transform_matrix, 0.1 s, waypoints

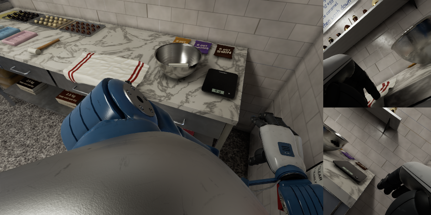R 525 244 58, 33 46 -82, 47 67 57, 136, tips 21 -15 175, 30 149 177, 6 149 178, -18 150 173, -40 147 146. L 176 749 -8, 48 60 -64, -33 -56 -76, 26, tips 21 -33 177, 22 -99 178, 9 -62 105, -14 -58 94, -30 -55 85. Camera 85 76 593, 26 62 -74, 92 -38 0
right matrix: -0.815 0.474 0.332 0.525 0.579 0.673 0.460 0.244 -0.006 0.567 -0.823 0.058; gripper: 0.136; thumb: 0.021 -0.015 0.175; index: 0.030 0.149 0.177; middle: 0.006 0.149 0.178; ring: -0.018 0.150 0.173; little: -0.040 0.147 0.146
left matrix: 0.816 -0.328 0.476 0.176 -0.573 -0.559 0.599 0.749 0.070 -0.762 -0.644 -0.008; gripper: 0.026; thumb: 0.021 -0.033 0.177; index: 0.022 -0.099 0.178; middle: 0.009 -0.062 0.105; ring: -0.014 -0.058 0.094; little: -0.030 -0.055 0.085

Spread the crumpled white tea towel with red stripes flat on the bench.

right matrix: -0.809 0.485 0.330 0.525 0.587 0.669 0.456 0.245 0.001 0.563 -0.826 0.058; index: 0.030 0.148 0.177
left matrix: 0.817 -0.333 0.470 0.187 -0.572 -0.571 0.589 0.760 0.072 -0.751 -0.657 -0.008; thumb: 0.021 -0.033 0.176; index: 0.021 -0.099 0.178; middle: 0.008 -0.062 0.104; ring: -0.014 -0.057 0.094; little: -0.030 -0.056 0.084
